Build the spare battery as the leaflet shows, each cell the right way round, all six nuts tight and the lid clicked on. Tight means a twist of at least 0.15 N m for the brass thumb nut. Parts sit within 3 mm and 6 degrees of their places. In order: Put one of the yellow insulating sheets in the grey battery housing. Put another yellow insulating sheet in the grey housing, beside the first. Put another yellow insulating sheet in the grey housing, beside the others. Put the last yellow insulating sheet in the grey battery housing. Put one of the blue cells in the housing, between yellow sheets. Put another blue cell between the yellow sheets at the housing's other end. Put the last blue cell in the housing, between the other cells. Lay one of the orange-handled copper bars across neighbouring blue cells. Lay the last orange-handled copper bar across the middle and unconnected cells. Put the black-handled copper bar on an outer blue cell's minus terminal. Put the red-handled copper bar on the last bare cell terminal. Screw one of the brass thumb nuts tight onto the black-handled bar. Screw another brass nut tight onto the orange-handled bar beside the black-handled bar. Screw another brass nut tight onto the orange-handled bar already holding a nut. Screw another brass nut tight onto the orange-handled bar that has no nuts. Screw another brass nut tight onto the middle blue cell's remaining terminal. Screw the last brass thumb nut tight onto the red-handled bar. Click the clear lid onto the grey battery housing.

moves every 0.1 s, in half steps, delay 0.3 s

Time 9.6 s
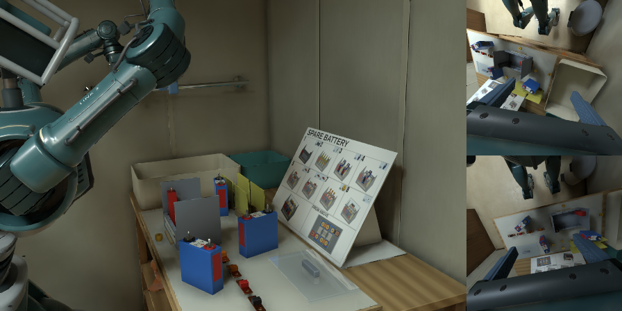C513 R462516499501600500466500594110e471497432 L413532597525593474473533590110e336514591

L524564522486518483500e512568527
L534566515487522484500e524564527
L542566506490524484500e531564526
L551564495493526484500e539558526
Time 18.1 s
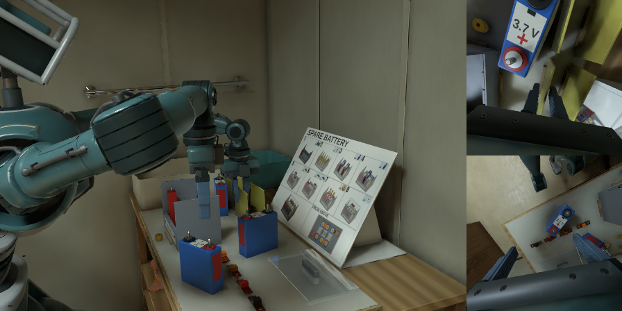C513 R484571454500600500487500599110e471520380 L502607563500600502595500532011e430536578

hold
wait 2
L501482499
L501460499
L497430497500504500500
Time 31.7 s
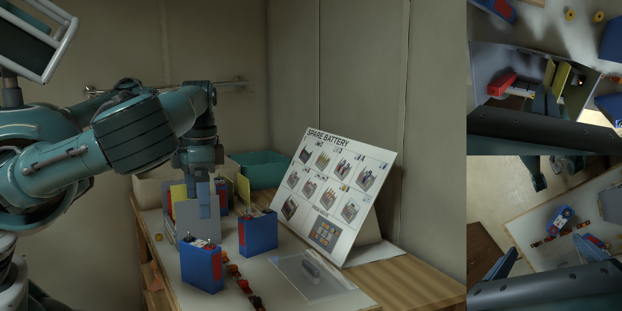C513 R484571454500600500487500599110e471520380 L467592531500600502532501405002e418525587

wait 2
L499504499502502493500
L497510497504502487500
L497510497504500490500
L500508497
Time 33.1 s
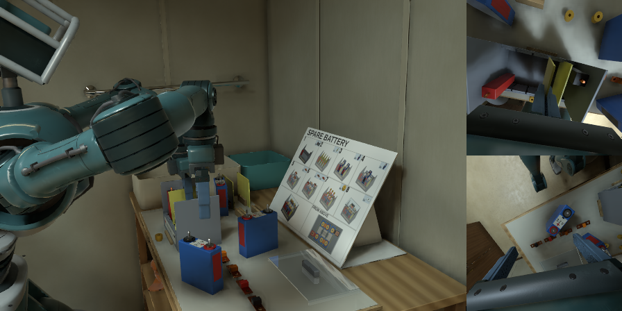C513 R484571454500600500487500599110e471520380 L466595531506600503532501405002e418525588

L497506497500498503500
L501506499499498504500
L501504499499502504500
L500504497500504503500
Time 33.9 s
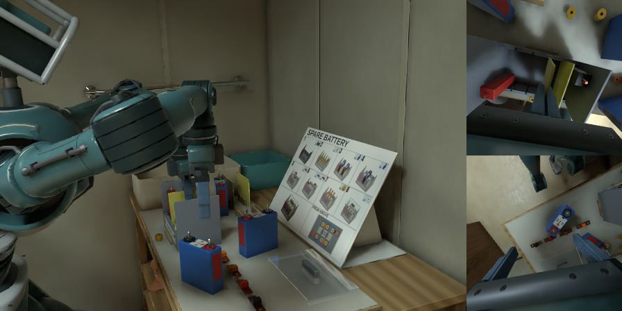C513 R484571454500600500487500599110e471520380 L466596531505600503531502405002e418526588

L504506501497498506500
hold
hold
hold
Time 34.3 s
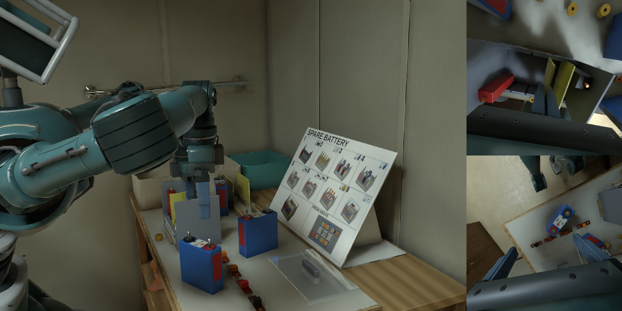C513 R484571454500600500487500599110e471520380 L467598531500600501532501405002e419528587

L500508500
L500520500e503502497
L500528500
L500528500
L500528500
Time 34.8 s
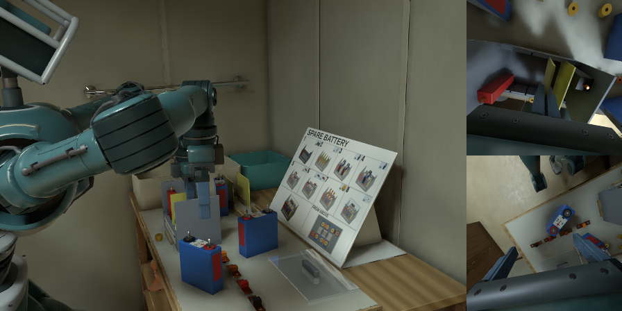C513 R484571454500600500487500599110e471520380 L467599531500600502532501405002e420528587

L500524500
L500514500
hold
hold
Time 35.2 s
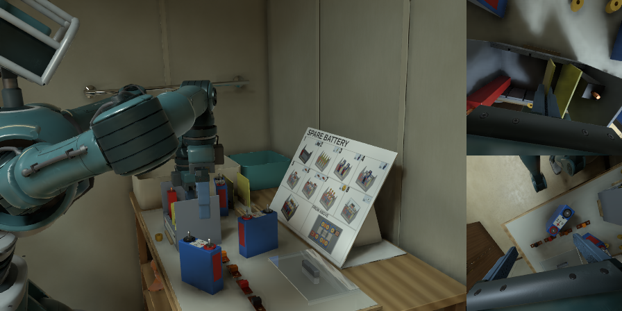C513 R484571454500600500487500599110e471520380 L467605531500600502531502405002e421531587

hold
L501502501499500501516
hold
hold
hold
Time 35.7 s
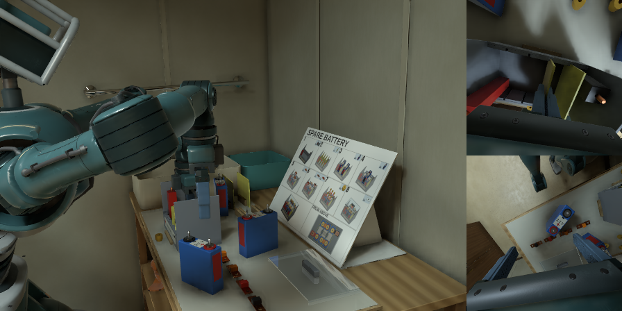C513 R484571454500600500487500599110e471520380 L467606531501600502532502405002e421531587

hold
hold
L500484500
L500464500
L503440503500498500500
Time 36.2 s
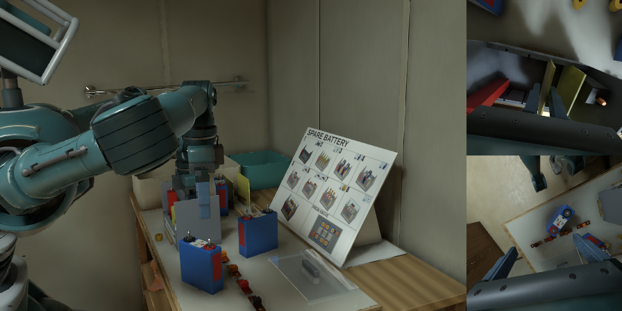C513 R484571454500600500487500599110e471520380 L467606531500600501532501405018e421531587

L508424514500490500505e483462503
L525438540500472500500e480472508
L540464567500454500500e480486511
L547486583500446500497
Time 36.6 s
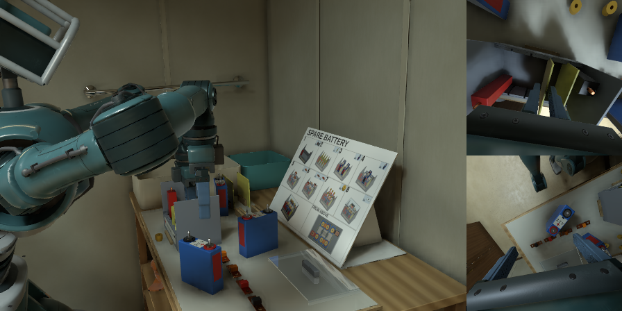C513 R484571454500600500487500599110e471520380 L468597532500600501533501406018e418526587

L550492585501442501500
L550496585501442501500
L551498587501442499500
L550498588501440499500e507502496
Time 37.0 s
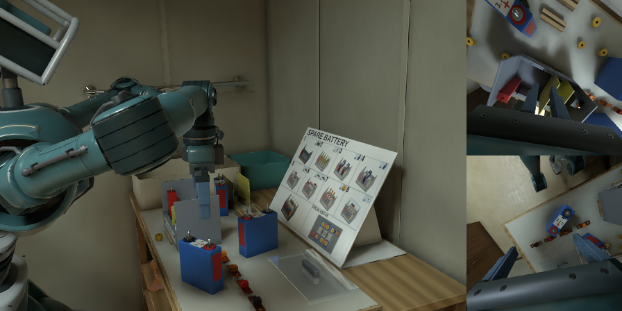C513 R484571454500600500487500599110e471520380 L476589547500600501564501423020e415525590

L550498585501440501500e514502489
L550496585501442501500e521506485
L550498585501442499500
L550498585501442499500
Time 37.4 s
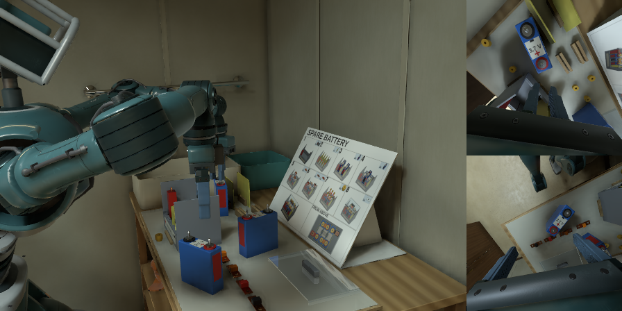C513 R484571454500600500487500599110e471520380 L488588566500600501592501460020e417526589

L548500584503444500500
L543508573503450500500
L537518561501458499500
L525526543501470499500
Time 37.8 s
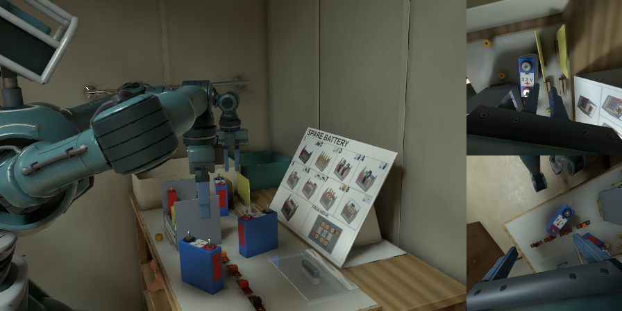C513 R484571454500600500487500599110e471520380 L499587585500600500600500504020e425530583

L514530520501486499500
L506524506
L503514503
L501506501501500501500
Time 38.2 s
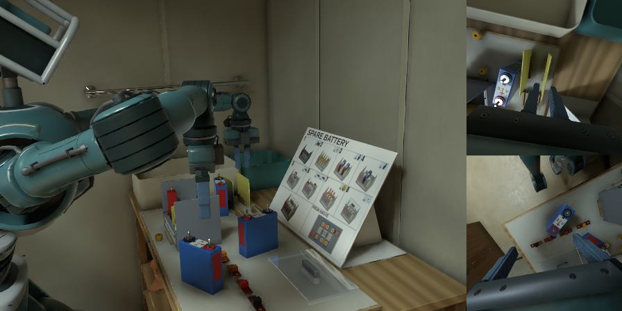C513 R484571454500600500487500599110e471520380 L505591596500600500595500531020e433537575

hold
R500500500 L500502500
hold
hold
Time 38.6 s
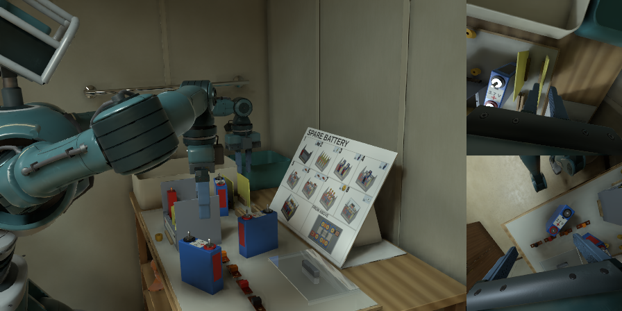C513 R484571454500600500487500599110e471520380 L506593597500600501595500532020e434539573

hold
L500514500
L499528499
L499540499
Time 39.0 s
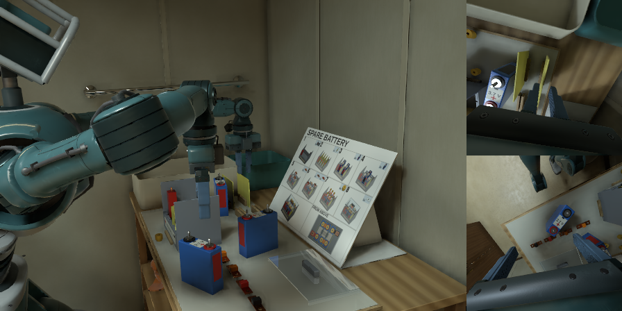C513 R484571454500600500487500599110e471520380 L506594597500600501595500532020e434539573

L500544500500498497500
L500542500
L499532501
L500518500
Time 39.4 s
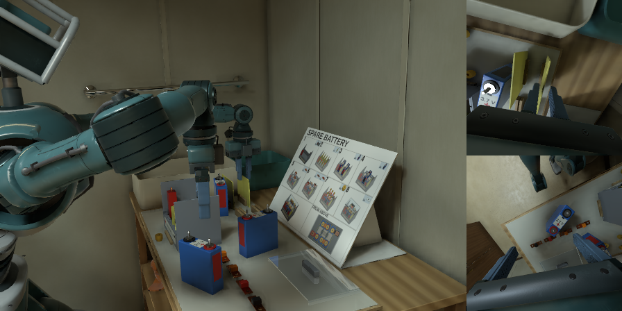C513 R484571454500600500487500599110e471520380 L506602597500600501595500532020e433543575

hold
hold
L500500500500500500480
hold
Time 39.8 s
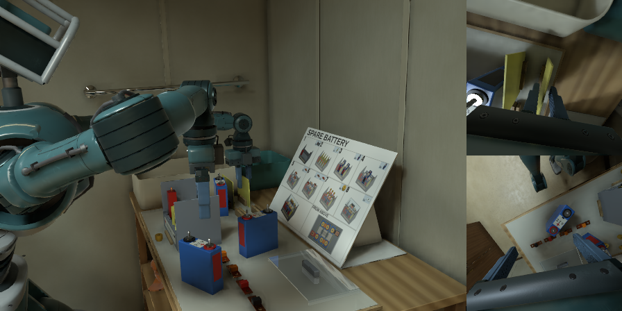C513 R484571454500600500487500599110e471520380 L506606597501600501595499532020e433545575

hold
hold
hold
hold
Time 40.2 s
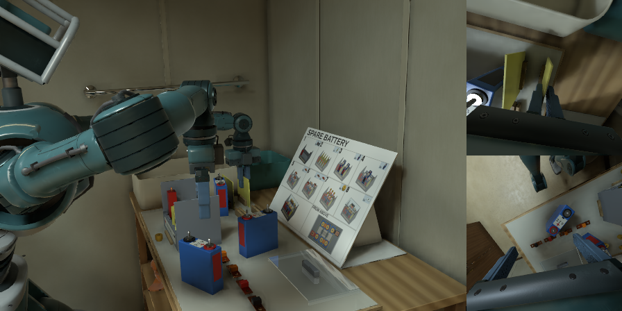C513 R484571454500600500487500599110e471520380 L505606597500600501595500532003e433545575

hold
L503500500501500499500
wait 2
L504482501
L503462500
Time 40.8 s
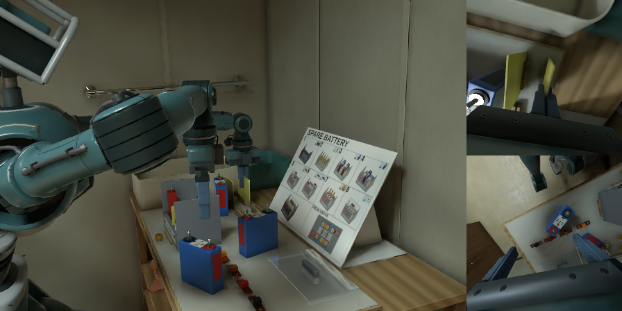C513 R484571454500600500487500599110e471520380 L505606597500600501595500532002e433545575

L501434499500502497500e496458507
L499414496500504497500e491446508
L490404484500512500500e480442514
L481406471499522501500e470440521
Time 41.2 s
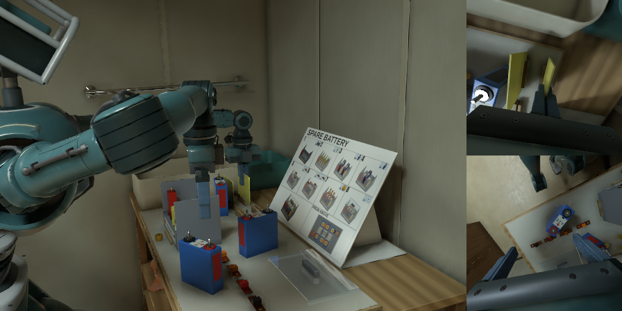C513 R484571454500600500487500599110e471520380 L505602597499600501595500532002e433543575

L469416457500534500500
L458430443500546500500
L450450431499554501500
L444468423499560501500
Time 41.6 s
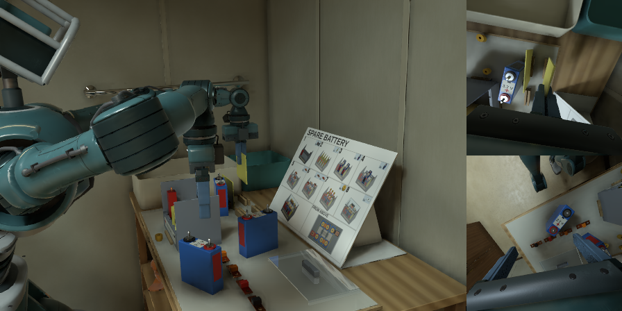C513 R484571454500600500487500599110e471520380 L502580592501600502598499520002e426527581

L442484417499564501500e454478528
L440494419499566501500e463486522
L439498417499566501500e467490518
L440500416499566501500
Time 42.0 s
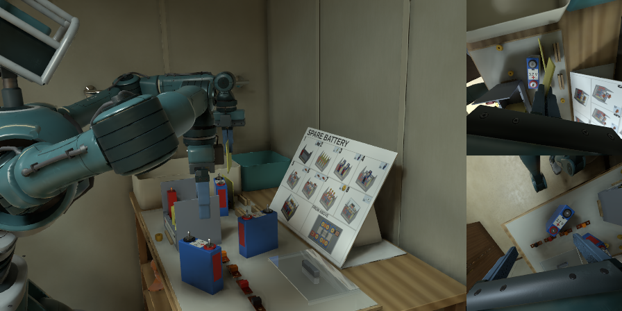C513 R484571454500600500487500599110e471520380 L491571577501600502597500477002e414520588

L440502416499566501500
L442510417499564501500
L446530424499560501500e496504504
L451552433499554501500
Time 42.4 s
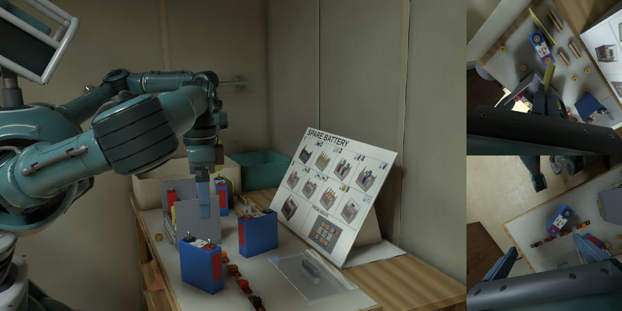C513 R484571454500600500487500599110e471520380 L477571558501600502574501433002e408519592

L465570450499538501500
L478578469499522501500
L489564486500512500500
L497542494
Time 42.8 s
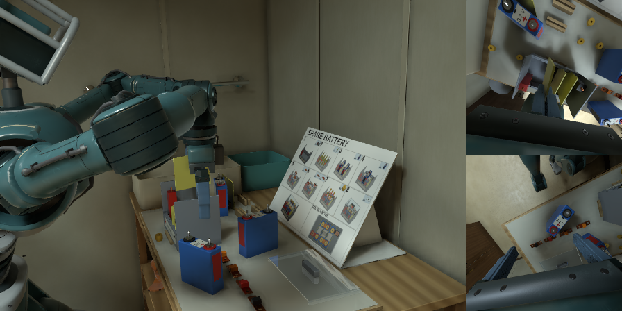C513 R484571454500600500487500599110e471520380 L466579543501600502539502408002e409522592

L499522499
L500508500
L500502500
hold
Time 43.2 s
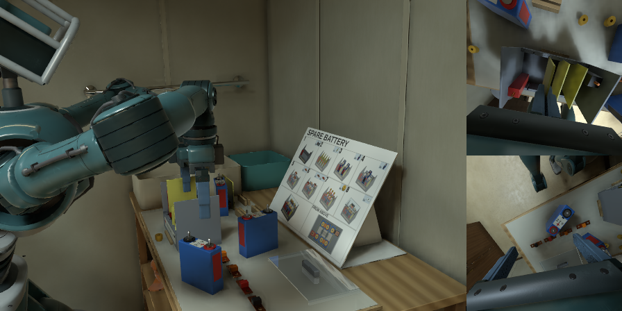C513 R484571454500600500487500599110e471520380 L464592540500600502532502405002e411526593

hold
L500500500
Le499492499
hold
hold
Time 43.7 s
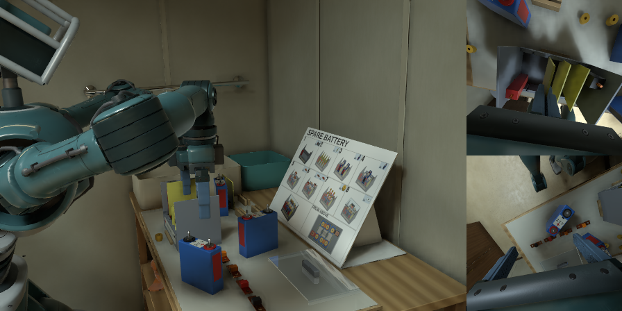C513 R484571454500600500487500599110e471520380 L464592540501600502532502405002e411526593

hold
L499504499502502493500
L497510497503502489500
L497510500503500492500
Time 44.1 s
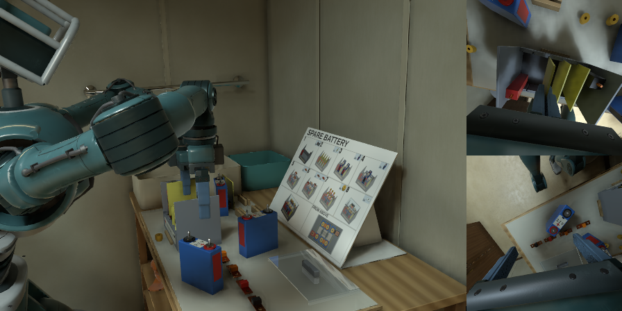C513 R484571454500600500487500599110e471520380 L464592540501600502532502405002e411526593

L500510500
L500508500
hold
L497504503
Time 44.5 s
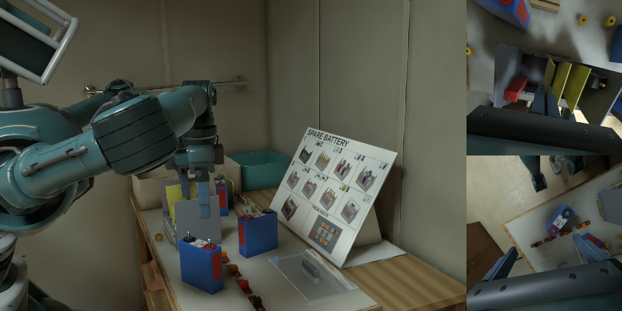C513 R484571454500600500487500599110e471520380 L463594540506600504532502405002e410526593

L496504504
L497504506
L497504506
L496502501
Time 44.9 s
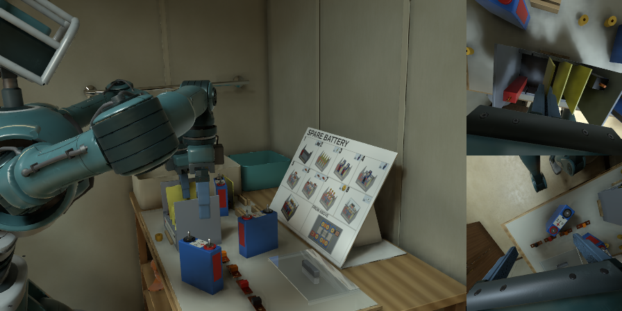C513 R484571454500600500487500599110e471520380 L463595540506600503532501405002e409526594

L494504497501500501500
L497506497500498503500
L499508499500498506500
L500506497499502504500
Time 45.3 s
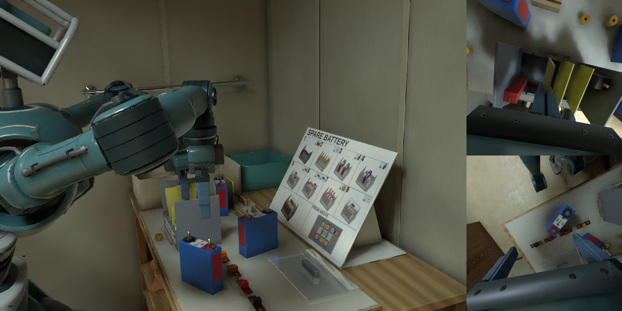C513 R484571454500600500487500599110e471520380 L462595540507600503532501405002e409527594

L500504497499504504500
L500504497499506504500
L501504496497506503500
L501504499497502506500
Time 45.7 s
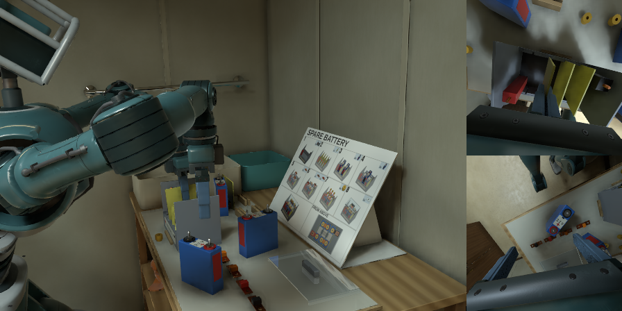C513 R484571454500600500487500599110e471520380 L463596540506600503532501405002e410527594

L504506501496498507500
L504506501497498506500
hold
hold
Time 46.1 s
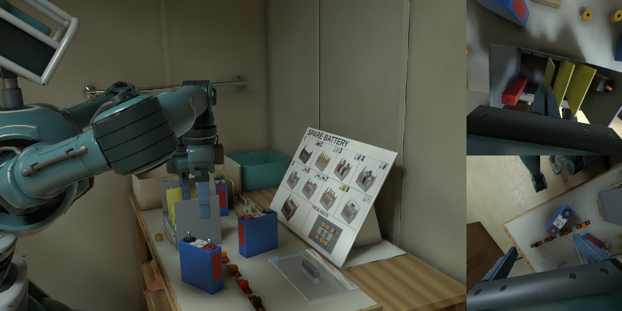C513 R484571454500600500487500599110e471520380 L463597540502600502531502405002e411528593

hold
L500510500
L500520500
L500528500
L500530500
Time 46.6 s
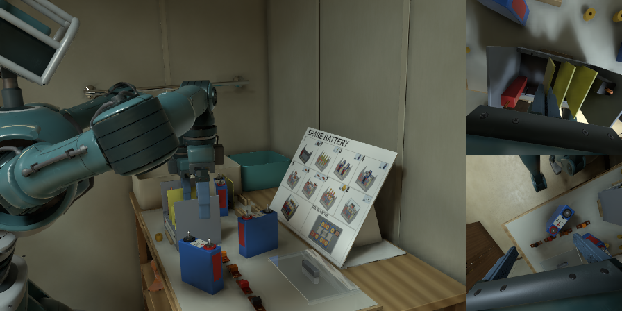C513 R484571454500600500487500599110e471520380 L464598540500600502532501405002e412529593

L500528500
L500522500e504504499
L500512500
L500504500
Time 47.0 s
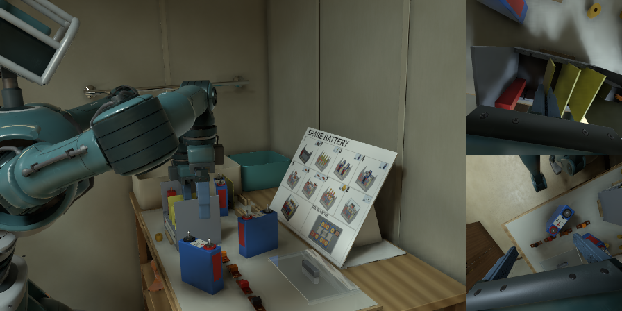C513 R484571454500600500487500599110e471520380 L464603540500600501532501405002e412531593

hold
hold
L500504500499500501516
hold
hold
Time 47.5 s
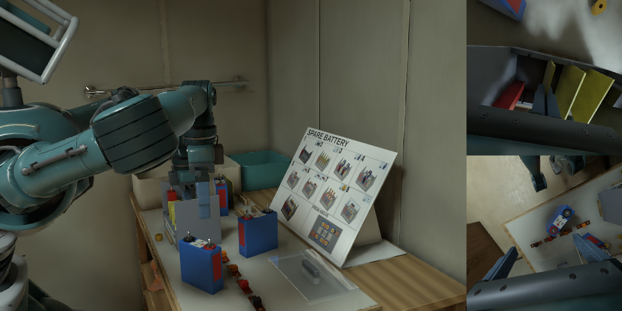C513 R484571454500600500487500599110e471520380 L464606540500600502531501405002e413532593

hold
L500498500
hold
hold
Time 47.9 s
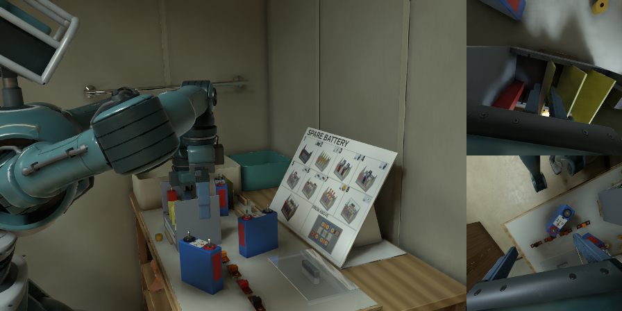C513 R484571454500600500487500599110e471520380 L464607540500600501531501405018e413532593

hold
L500482500
L501460501
L501434504500498500500
L504416510500492500505e482460501
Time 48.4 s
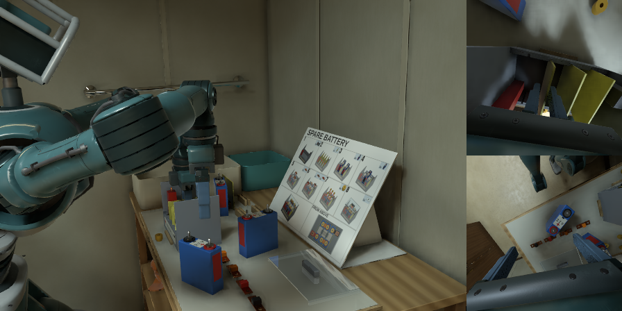C513 R484571454500600500487500599110e471520380 L464606540500600501532501405018e413532593

L515418533500474500500
L529430558500454500500
L539458580500438500497
L541482591501428501500e486494505
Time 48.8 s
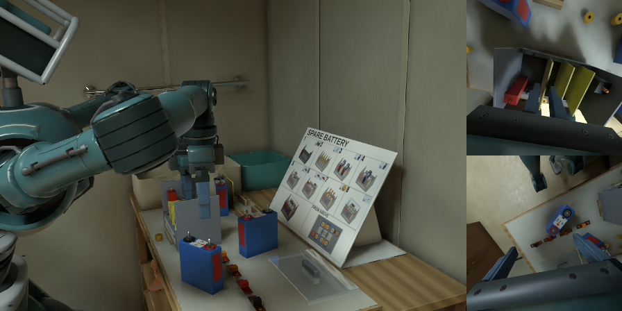C513 R484571454500600500487500599110e471520380 L464593541500600501534501406023e410526593

L543496595501424501500e494498503
L544496597501424501500e500502500
L544498597501424501500e510504496
L544498597503424500500e513502493
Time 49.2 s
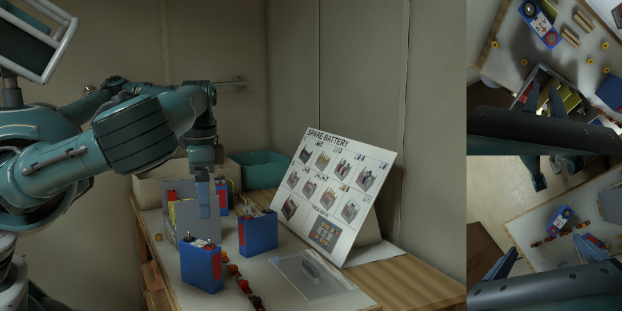C513 R484571454500600500487500599110e471520380 L473582560500600501576501436020e406523595

L544500597503426500500
L541508591501428499500
L536534577501438499500
L526558558503454500500
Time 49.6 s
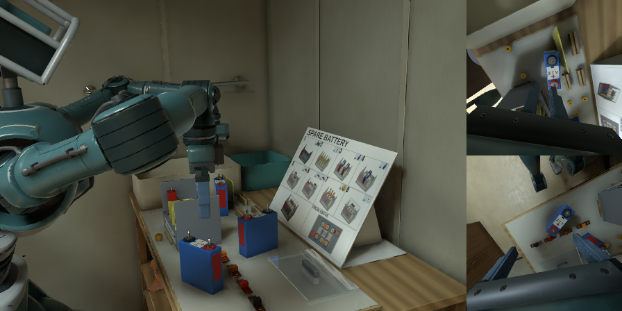C513 R484571454500600500487500599110e471520380 L482581582499600501599501489020e409524593

L515558533503474500500
L506542511
L501524501
L500510500500500500500
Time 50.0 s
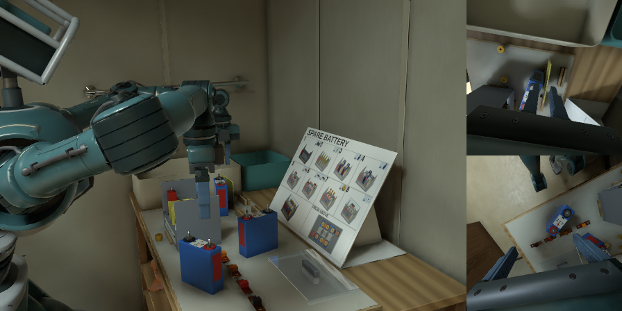C513 R484571454500600500487500599110e471520380 L489588596499600501596500529020e414529592

L501504499
L501502499
hold
hold
